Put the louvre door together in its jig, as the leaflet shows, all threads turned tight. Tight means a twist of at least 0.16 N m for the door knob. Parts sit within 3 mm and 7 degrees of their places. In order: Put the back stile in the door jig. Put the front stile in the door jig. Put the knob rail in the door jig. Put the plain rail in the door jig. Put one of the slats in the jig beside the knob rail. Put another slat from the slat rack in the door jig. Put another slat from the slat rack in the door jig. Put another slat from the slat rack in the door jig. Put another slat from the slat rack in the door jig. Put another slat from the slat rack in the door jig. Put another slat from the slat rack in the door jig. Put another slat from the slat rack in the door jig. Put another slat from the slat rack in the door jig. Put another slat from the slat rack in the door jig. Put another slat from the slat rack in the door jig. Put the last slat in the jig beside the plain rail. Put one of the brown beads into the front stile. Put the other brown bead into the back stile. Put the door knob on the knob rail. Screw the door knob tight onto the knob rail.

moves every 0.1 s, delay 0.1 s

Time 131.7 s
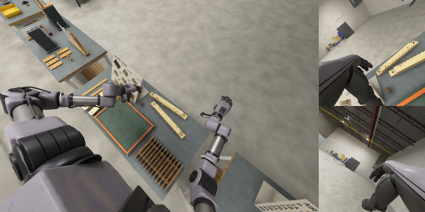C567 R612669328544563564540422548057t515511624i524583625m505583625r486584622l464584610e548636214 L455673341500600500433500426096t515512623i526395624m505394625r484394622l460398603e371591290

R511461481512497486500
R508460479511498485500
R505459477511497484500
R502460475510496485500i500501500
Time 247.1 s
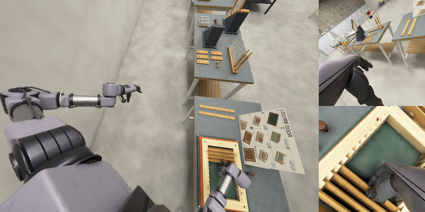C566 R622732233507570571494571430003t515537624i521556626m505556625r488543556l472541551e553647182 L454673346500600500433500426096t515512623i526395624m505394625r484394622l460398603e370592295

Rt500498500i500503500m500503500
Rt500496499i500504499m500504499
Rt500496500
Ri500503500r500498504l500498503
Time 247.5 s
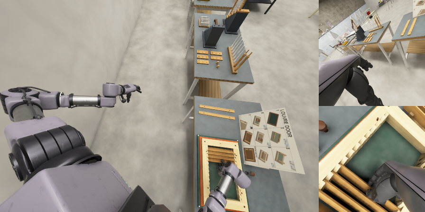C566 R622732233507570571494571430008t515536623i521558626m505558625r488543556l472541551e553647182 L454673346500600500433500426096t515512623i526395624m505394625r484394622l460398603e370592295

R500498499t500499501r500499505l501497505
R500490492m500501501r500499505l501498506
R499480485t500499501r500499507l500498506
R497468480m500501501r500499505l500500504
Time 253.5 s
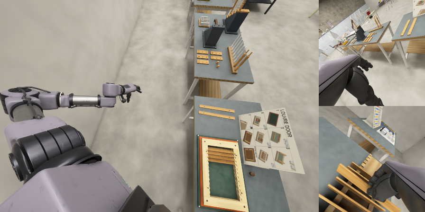C566 R604715125502599515488515402000t515539624i521554625m505554625r488541557l473539552e550614109 L454673346500600500433500426096t515512623i526395624m505394625r484394622l460398603e370592295

R509500549511500499500
R509501550512499499500
R510501550512499499500
R509501550511500499500
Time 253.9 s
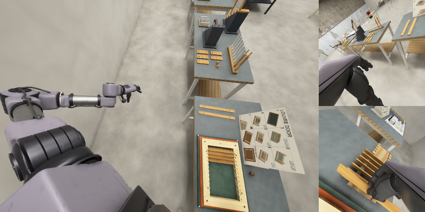C566 R608715148503595532488532406000t515539624i521554625m505554625r488542556l472540551e550622116 L454673346500600500433500426096t515512623i526395624m505394625r484394622l460398603e370592295

R509500551511500498500
R509500550511500498500
R509501549512500499500
R510501549512500499500
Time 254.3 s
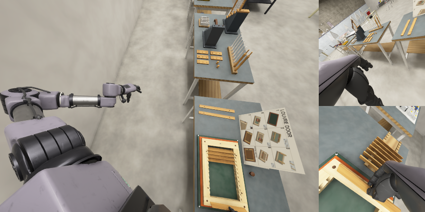C566 R612715171505588547489547413000t515539624i521554625m505554625r488542556l472540551e549632126 L454673346500600500433500426096t515512623i526395624m505394625r484394622l460398603e370592295

R510501550511500499500
R509501551511500499500
R509502550511500498500
R509503549511500498500
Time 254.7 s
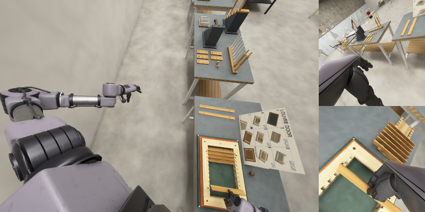C566 R616715193506579561490562422000t515539624i521554625m505554625r488542556l472540551e549640140 L454673346500600500433500426096t515512623i526395624m505394625r484394622l460398603e370592295

R507507540509500499500
R505514526506500499500
R502514511
R500507503501500500500
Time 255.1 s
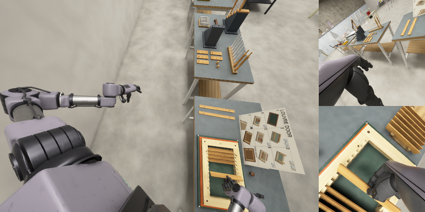C566 R619719211507570571491571431000t515539624i521554625m505554625r488542556l472540551e549645153 L454673346500600500433500426096t515512623i526395624m505394625r484394622l460398603e370592295

hold
hold
hold
hold
hold
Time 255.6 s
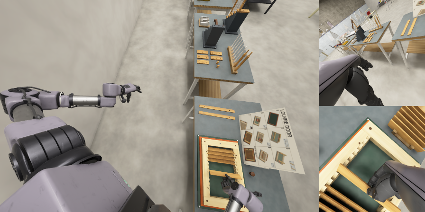C566 R620720211507569572491572431000t515539624i521554625m505554625r488542556l472540551e549646155 L454673346500600500433500426096t515512623i526395624m505394625r484394622l460398603e370592295

R501500499
hold
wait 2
R500505507499498498500
R501510513498497497500
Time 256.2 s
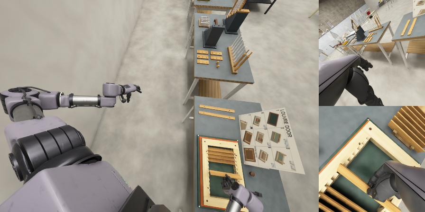C566 R620720211507569572491572431000t515539624i521554625m505554625r488542556l472540551e550646155 L454673346500600500433500426096t515512623i526395624m505394625r484394622l460398603e370592295

R501510515499497498500
R501507510
R501505506
R501505505
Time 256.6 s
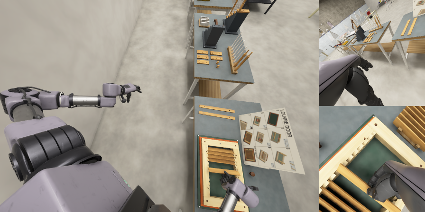C566 R620724216506570571496571430000t515539624i521554625m505554625r488542556l472540551e549648162 L454673346500600500433500426096t515512623i526395624m505394625r484394622l460398603e371592295

R503503503
R503501501
R502501502499501499500
R500502503499502499500
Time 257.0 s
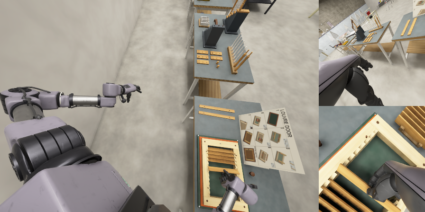C566 R621726218506570571496571430000t515539624i521554625m505554625r488542556l472540551e550648164 L454673346500600500433500426096t515512623i526395624m505394625r484394622l460398603e370592295

R500502504500503498500
R500502504
R499502502500501499500
hold
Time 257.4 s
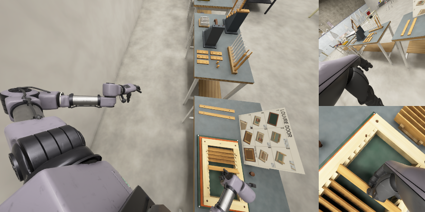C566 R621727219510570570495571430000t515539624i521554625m505553625r488542556l472540551e548648166 L454673346500600500433500426096t515512623i526395624m505394625r484394622l460398603e370592295

hold
hold
R500500501
R500501502
R500503504
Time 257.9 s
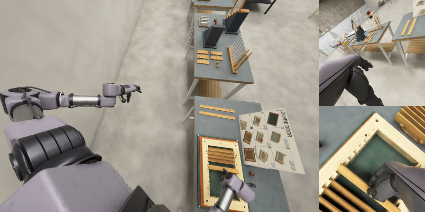C566 R621727219510570570495571430000t515539624i521554625m505553625r488542556l472540551e548649167 L454673346500600500433500426096t515512623i526395624m505394625r484394622l460398603e371592295

R501504506
R501506508
R502507509
R502507509
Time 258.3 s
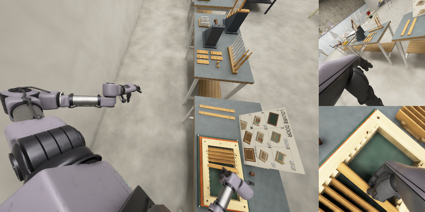C566 R621729222510570570495571430000t515539624i521554625m505553625r488542556l472540551e548649170 L454673346500600500433500426096t515512623i526395624m505394625r484394622l460398603e371592295

R502508511
R502508512
R500507510t503523491i499487495m500491496r500501500
Rt501508498i500496499m500497499
